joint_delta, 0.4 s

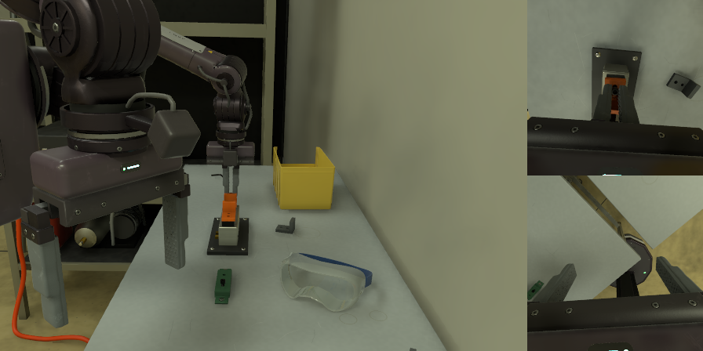R joints 142 -1 -123 94 -51 50 -172, 441 48 254, 0 0 -100, 0 -100 0, 110. L joints 60 144 -92 110 -62 16 10, 56 611 97, 0 0 -100, 77 64 0, 9. Torso joints 704. Base. Camera 751 -150 460, -59 75 -30, 78 62 2

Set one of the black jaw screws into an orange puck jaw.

L501496494497504497500491 B500500500
